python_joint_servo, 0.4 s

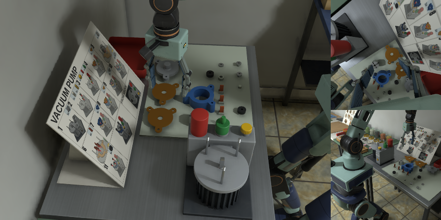R joints 9 31 -3 91 2 58 -75, 546 -103 182, -1 0 -100, 89 -46 -1, 87. Torso joints 351. Base. Camera 602 641 873, -4 -68 -73, -100 9 -2
arm.servo_j([0.164, 0.534, -0.047, 1.597, 0.030, 1.018, -1.311])
arm.gripper.move(0.087)
torso.move(0.351)
base.move(0.000, 0.000, 0.000)

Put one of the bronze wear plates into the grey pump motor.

arm.servo_j([0.221, 0.646, -0.004, 1.527, 0.001, 0.976, -1.560])
arm.gripper.move(0.093)
